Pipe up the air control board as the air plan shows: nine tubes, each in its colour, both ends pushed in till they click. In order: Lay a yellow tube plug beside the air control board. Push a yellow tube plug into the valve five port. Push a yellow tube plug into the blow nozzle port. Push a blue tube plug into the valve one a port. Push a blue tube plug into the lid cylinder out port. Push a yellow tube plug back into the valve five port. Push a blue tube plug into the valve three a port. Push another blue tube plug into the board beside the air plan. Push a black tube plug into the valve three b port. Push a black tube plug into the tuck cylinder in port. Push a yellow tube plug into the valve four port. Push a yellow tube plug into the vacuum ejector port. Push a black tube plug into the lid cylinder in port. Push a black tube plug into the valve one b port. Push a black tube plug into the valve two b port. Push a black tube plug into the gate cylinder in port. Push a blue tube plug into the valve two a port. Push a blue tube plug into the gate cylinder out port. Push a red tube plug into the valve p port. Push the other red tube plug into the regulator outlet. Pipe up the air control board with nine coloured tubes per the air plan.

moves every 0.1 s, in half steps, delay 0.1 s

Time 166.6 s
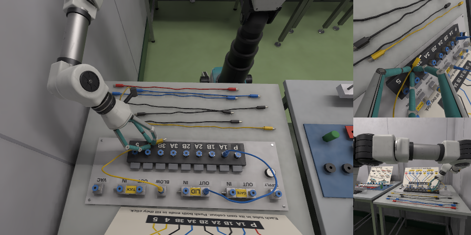C566 R479658299545586476532459414008t500489699i509505699m491505699e450579404

R502500502504500500500t500504500i496498500m504498500
R502502500508500499500t500505500i495497500m504498500
R504504500510500499500t500505500i496497500m504497500
R504504498510500501500t500505500i496496500m504497500
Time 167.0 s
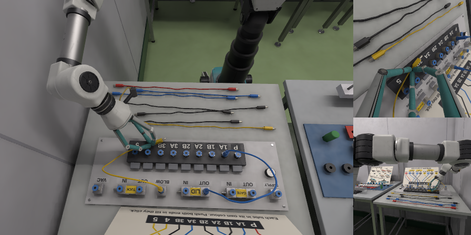C566 R479658299545586478532462413001t500494699i506505700m494504700e451579401

R504504500508500501500t500505500i495496500m505497500
Rt500506500i494495499m506496499
Rm507495498
Rt500506497i491493496m509494496
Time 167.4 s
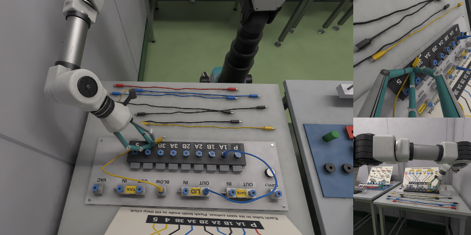C566 R479658299545587482532465412000t500496701i504505702m494505701e451579399

R504504500t500514494i482487491m518488491
Rt500521491i474482486m527483486
Rt500522490i473481484m528482485
hold
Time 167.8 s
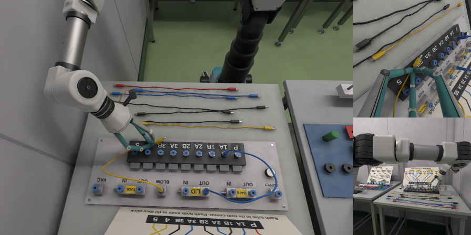C566 R479658299545587482532465412000t500497700i502504701m496504700e451579399

hold
R504494502i474482485e500512500
R504488504
R504482504
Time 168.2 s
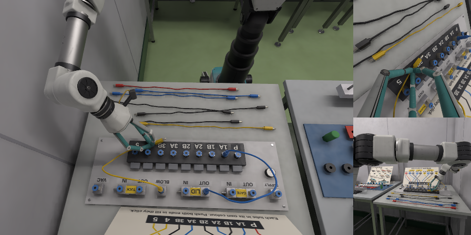C566 R479658299545587482532465412000t500497699i502504701m496504700e451579399

R501476506t500516494i481486490m520487490
R503474506t500511497i487489494m514490494
R503474506t500513495i484488492m516489492
R504474504t500515494i482486490m519488491
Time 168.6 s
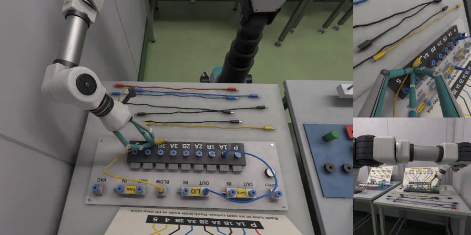C566 R479655300545587482532465412000t500497700i503504701m496504701e451579401

R504476504t500503499i497496498m504496498
Rt500504498i495494497m506495497
Rt500506497i493493496m508494496
Rt500511496i488491494m513491494
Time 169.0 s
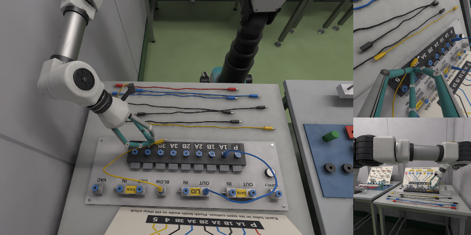C566 R479652300545587482532465412000t500495700i503504701m496503701e451579401

R502496502t500517493i481487489m520487490
Rt500517493i480487489m521487489
Rm520487490
Rt500518492i479485488m523486488
Rt500519492i478485488
Ri477484487m524485487
Rt500520492m525485487
Rt500519492m524485487
Ri478485487
hold
Ri477484487m525485487
Rt500520491m526484486
Rt500520492m525485487
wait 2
Rt500519492m524485487
hold
Rm525485487
Rt500520492
hold
Rt500519492
Rm524485487
Rm525485487
Rt500520492
hold
Rt500519492
Rm524485487
Rm525485487
Rt500520492
hold
Rt500519492
Rm524485487
Rm525485487
Rt500520492
hold
Rt500519492
Rm524485487
Rm525485487
Rt500520492
hold
Rt500519492
Rm524485487
Rm525485487
Rt500520492
hold
Rt500519492
Rm524485487
Rm525485487
Rt500520492
hold
Rt500519492
Rm524485487
Rm525485487
Rt500520492
hold
Rt500519492
Rm524485487
Rm525485487
Rt500520492
hold
Rt500519492
Rm524485487
Rm525485487
Rt500520492
hold
Rt500519492
Rm524485487
Rm525485487
Rt500520492
hold
Rt500519492
Rm524485487
Rm525485487
Rt500520492
hold
Rt500519492
Rm524485487
Rm525485487
Rt500520492
hold
Rt500519492
Rm524485487
Rm525485487
Rt500520492
hold
Rt500519492
Rm524485487
Rm525485487
Rt500520492
hold
Rt500519492
Ri478484488m524485487
Ri478484487m525485487
Ri477484487
Rt500520492
hold
Rt500519492i478484487
Ri478484488m524485487
Ri477484487m525485487
Rt500520492
hold
Rt500519492i478484487
Ri478484488m524485487
Ri477484487m525485487
Rt500520492
hold
Rt500519492i478484487
Ri478484488m524485487
Ri477484487m525485487
Rt500520492
hold
Rt500519492i478484487
Ri478484488m524485487
Ri477484487m525485487
Rt500520492
hold
R502496502t500519492i478484487
R498496500500494502500i478484488m524485487
R494496497502488502500t500516494i482486490m521487490
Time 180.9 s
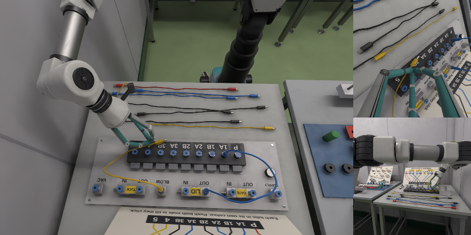C566 R479652300545587482532465412000t500497699i502504700m496503700e451579401

R489498495502480502500t500518492i478484488m524485487
R487498492504474502500i479485488m523486488
R485498492504468504500t500511495i487489492m515490492
R485496490504466504500t500502499i498496497m504497497
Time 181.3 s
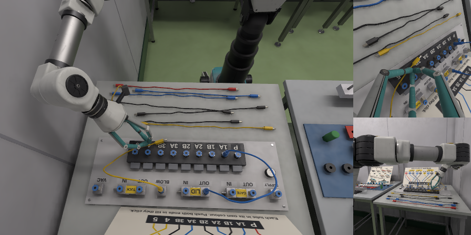C566 R476652299546588490544467417000t500496699i502504700m496503700e453580394

R487498490504464504500t500494500i506501499m496502499
R489498493504464504500t500497500i504500500m497501499
R491500493504464504500t500495500i505501500m496502500
R493500493503466506500t500496500i504502500m497502500
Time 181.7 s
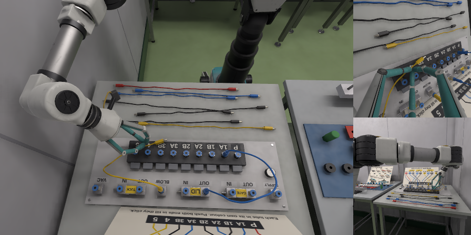C566 R474653298545589501561470427004t500491699i507504699m492504699e458580385

R495500493503466506500i503502500
R498500496503464506500t500498500i502501500m498501500
R500500496504464504500
R502502498504466504500
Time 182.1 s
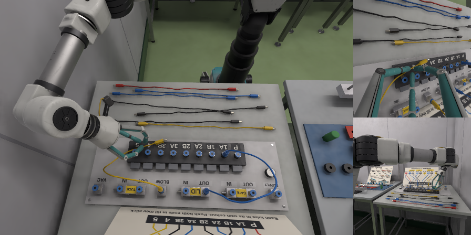C566 R472653297541590512576473441011t500487699i510506699m490506699e463580376

R502506500502476504500
R502510502502484504500
R502510504
R502510504
